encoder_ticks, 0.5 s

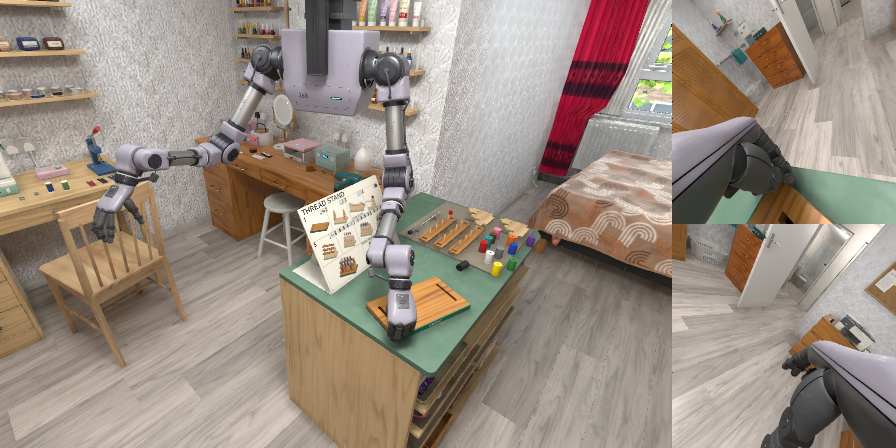R joints 21 22 82 23 -67 -3, 595 -427 962, 0 0 -100, 100 0 0, 96, tips 15 -12 123, 26 105 124, 5 106 125, -16 106 122, -40 102 103. L joints 5 12 66 -3 -36 25, 489 403 759, 1 -1 -100, -94 -35 -1, 0, tips 12 -56 119, 20 -39 121, 5 -45 68, -12 -41 61, -27 -39 55. Torso joints 734. Base. Camera 1189 514 1510, -80 -33 -49, -39 92 2
2292,2295,2981,2307,1286,2011,96,15,-12,123,26,105,124,5,106,125,-16,106,122,-40,102,103,2103,2180,2800,2010,1641,2338,0,12,-56,119,20,-39,121,5,-45,68,-12,-41,61,-27,-39,55,734,0,0,2048

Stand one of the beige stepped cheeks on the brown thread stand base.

2286,2294,2986,2306,1285,2014,96,15,-12,123,26,105,124,5,106,125,-16,106,122,-40,102,103,2057,2231,2807,1984,1643,2471,0,20,-78,105,18,-12,100,5,-46,65,-12,-43,57,-28,-40,52,734,0,0,2049
